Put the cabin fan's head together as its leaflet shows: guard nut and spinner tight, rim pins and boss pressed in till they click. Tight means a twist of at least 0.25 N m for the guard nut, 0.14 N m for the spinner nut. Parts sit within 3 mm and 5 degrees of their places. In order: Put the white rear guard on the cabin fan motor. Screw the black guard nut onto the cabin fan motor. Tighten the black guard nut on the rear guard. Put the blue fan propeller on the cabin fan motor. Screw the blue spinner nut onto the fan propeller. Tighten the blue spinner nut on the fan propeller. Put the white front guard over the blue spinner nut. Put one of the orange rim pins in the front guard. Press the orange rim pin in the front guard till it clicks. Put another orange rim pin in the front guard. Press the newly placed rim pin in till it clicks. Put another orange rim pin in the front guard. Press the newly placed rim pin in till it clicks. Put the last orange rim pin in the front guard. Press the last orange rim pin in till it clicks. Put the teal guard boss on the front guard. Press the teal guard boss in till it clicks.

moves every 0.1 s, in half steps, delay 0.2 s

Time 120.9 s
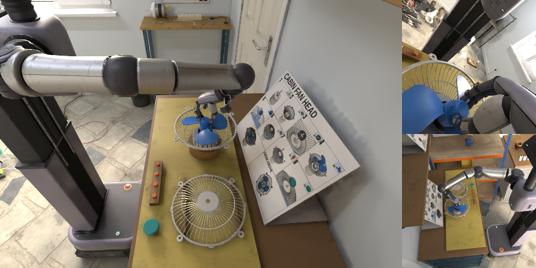C544 R507619392500600499419500559021t513521604i520555606m505554605r492536547e461561356

R498498496501634498500
R498498496502634497500
R497498498502632497500e445422453
R496500502502626497500
R495500504502616497500e476360561
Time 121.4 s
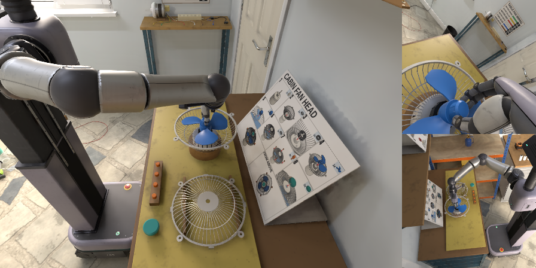C544 R508619392499600498506502600021t513521604i520555606m505554605r492536547e449554332

R494500506503604499500
R496498499501588498500t503512498m500497499
R498498496499558497500
R498498496498530496500
R498498496
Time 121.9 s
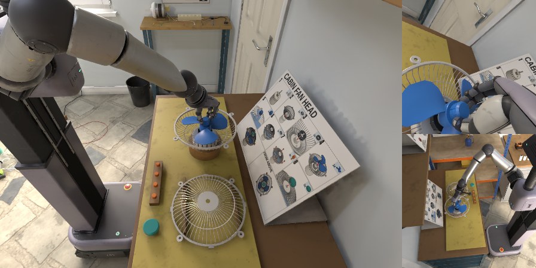C544 R508619392498600501579501562021t511520604i520554605m505554605r492536547e444526346

Rt506513497m500496499
hold
R496498502498498499500t503508499i499495499m500497499
R496498502498496499500t499502500i500498500m500499500
R496498502500494500500t499499500i500501500m500501500
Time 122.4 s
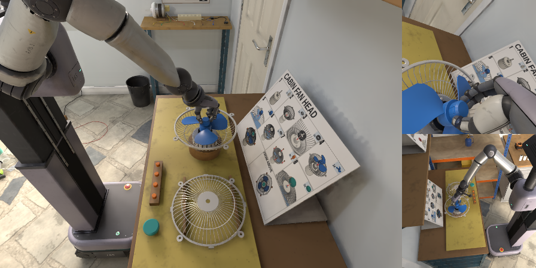C544 R508619391500600500586500551021t513521604i520555606m505554605r492536547e443521355

R497500501500492500500t499497500i500502500m500502500
R498500503500480500500t499496499i500503499m500504499
R496500507500444500500t500494500i500506500m500506500r500500501e506570398
R497500505500408500500t500496500i500507500m500508500r500499504e509624361
R502498494501382498500i500505500m500506500r500498505
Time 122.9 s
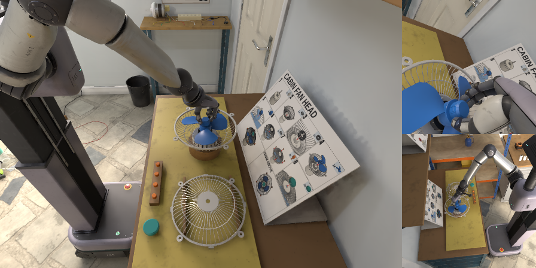C544 R508619392500600500583500556026t512518604i520558606m505557605r492536547e443523351

R505496489501372498500t501499500m500503500r500498506
R504494491501370498500t501500500
R500496500503368499500r500500503e550592536
R497498505503368499500r500500502
R496500502502368501500
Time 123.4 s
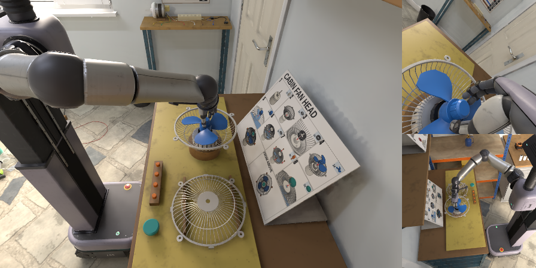C544 R508619391500600499516501599037t512514604i520564606m505564605r492534553e448550332

R496500502500368500500
R496498502500368500500
R497498505499368502500
R495496504497368501500
R497496505497368501500
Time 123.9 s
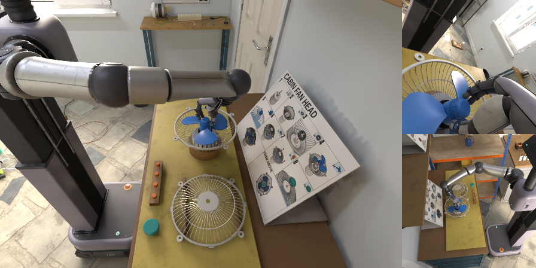C544 R508619391501600501425500566037t513515604i520564606m505564605r492534555e460562352

R496496502498368499500
R499496502498368499500
R499494502497366498500e496452517
R499496502497368498500
R498496499498368499500
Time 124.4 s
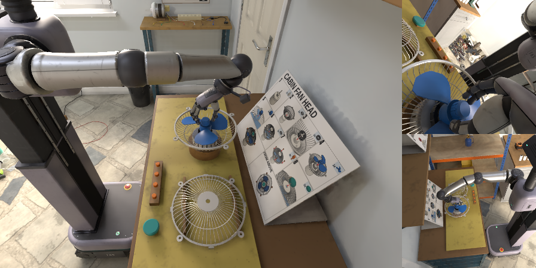C544 R508619392500600501407500464037t513515604i520564606m505564605r492534555e463562374

R498498499498368499500
R498498499500368500500
R497498501500370500500
R496498502500370500500
R496498502500370500500
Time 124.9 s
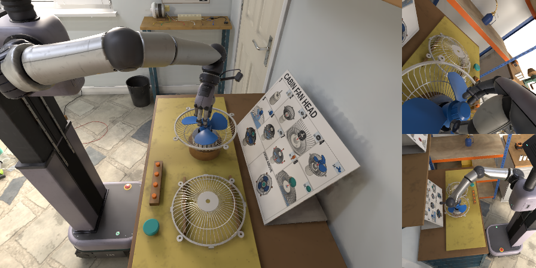C544 R508619391500600500471500404037t513515604i520564606m505564605r492534555e461550368

R495498504500378500500
R495498504500418500500
R496498502500460500500
hold
hold
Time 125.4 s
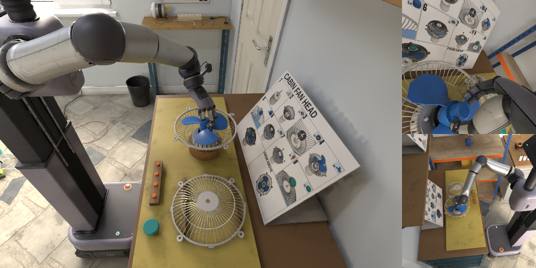C544 R508619391500600500558500419037t513515604i520564606m505564605r492534555e456541355

hold
R496498502500504500500t500505500i500494500m500495500
R496498502500506500500
R498498503500508500500t500505500i500494500m500495500
R499498502500508500500t500504500i500494500m500495500
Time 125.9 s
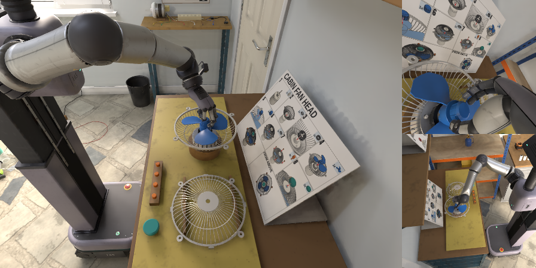C544 R508619391500600500562500421036t513515604i520563606m505563605r492534555e455540354

R499500502500508500500t500504500i500494500m500495500
R499500502498508499500t500504500i500494500m500495500
R499498502498508499500t500499500i500499499m500495500
R497498501500514500500t501507499i499495499m500497499
R496500502500548500500t502520494i498489496m500492496r500500498
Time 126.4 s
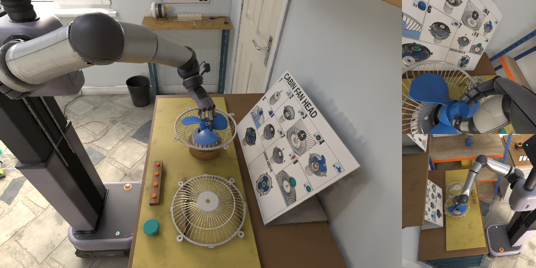C544 R508619392500600500557500418023t512520605i520555606m505556605r492534555e456541355

R498500503500586500500t504532487i497483494m500487493
R498498503499614502500t504534485i497482493m499486493r500500497
R499498502499624502500i497482493m499485493
R499498502500624500500r500500498
R497498501500624500500r500500498
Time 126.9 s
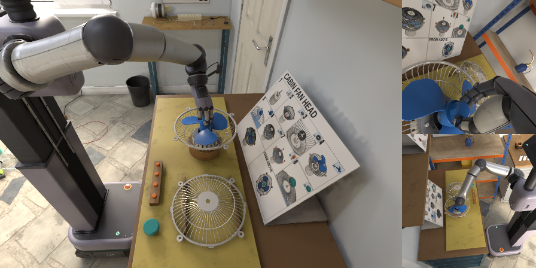C544 R508619391500600500517500401019t512522604i520554605m505554605r492534553e459545363

R497498501500624500500t506532486r500500498
R499498502500626500500
R499498502498626499500i497481493r500500498
R499498502498626499500
R499498502500624500500
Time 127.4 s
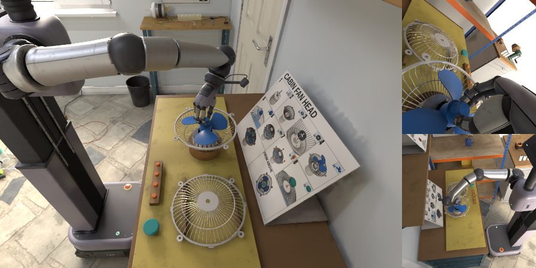C544 R508619392500600501429500429019t511523604i521554605m504555605r492534550e462557373

R500498500500618500500r500501499
R500498500500584500500t506529488i494484494m500486494r500501499
Rt506531486i494483493m500485493
R499498502t507532486i495482493m500484493r500501499
hold
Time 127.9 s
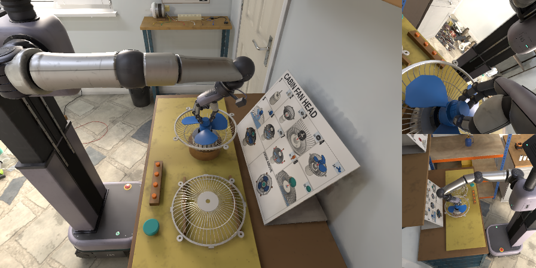C544 R507619392500600500400500510018t511523604i523553606m505555605r492535548e463564370

hold
R498498499500502500500
R498504499500514500500
R498510499500528500500
R498514499498538499500
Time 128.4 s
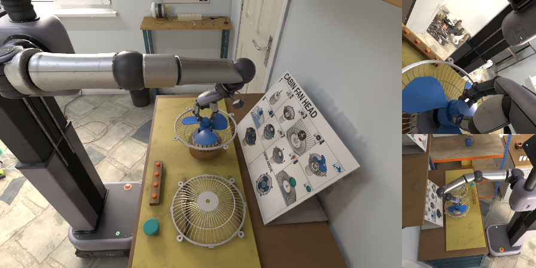C544 R507619392500600500401500516019t513522604i523553606m507554605r492536547e463564369

R498520499498542499500
R498524499500544500500
R500522500500544500500
R500520500500544500500t504532485i494484493m498485493r500501499
R500518500499544502500
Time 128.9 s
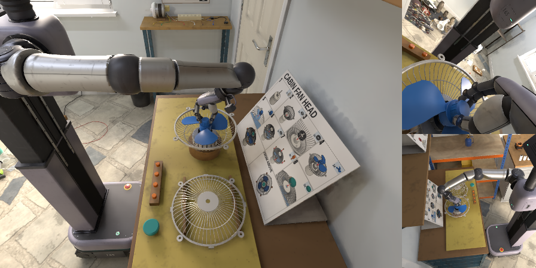C544 R507620392501600500409500541018t512522604i523552605m507554605r492536547e462563362

R500518500501544503500
R500518500501542503500
R501518503499542502500
R501518503499544502500
R501520503500544500500
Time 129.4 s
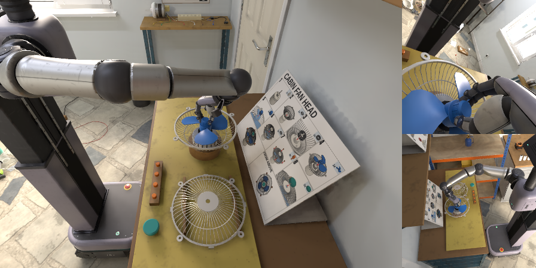C544 R507620391501600500427500569018t510523603i521553605m506555605r492536546e460561352

R502520501502544501500
R502520501500542500500
R502520501499544502500
R502520501499544502500
R503520502499542502500
